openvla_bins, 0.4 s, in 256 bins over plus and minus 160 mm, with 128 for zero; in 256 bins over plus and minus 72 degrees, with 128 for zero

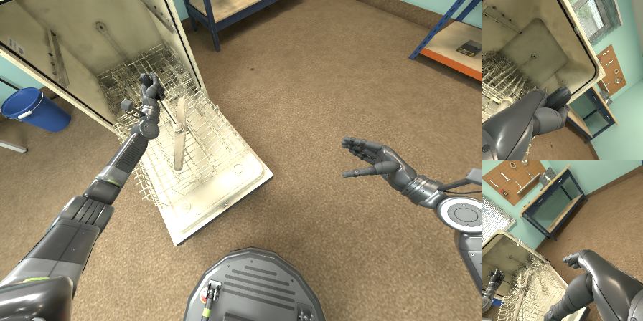R 293 -11 441, -90 -12 42, 33 -81 49, 96, tips 15 -12 123, 21 106 124, 4 106 125, -13 107 122, -28 104 102. L -289 -312 613, 64 -74 20, 76 59 -26, 0, tips 37 -76 93, 20 -40 67, 7 -38 66, -11 -39 63, -28 -33 56. Camera 801, -11 -41 -91

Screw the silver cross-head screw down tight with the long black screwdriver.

128 128 128 128 128 128 255 128 128 128 128 128 128 128 128 128 128 128 128 128 128 128 139 141 121 132 143 160 0 128 128 128 128 128 128 128 128 128 128 128 128 128 128 128
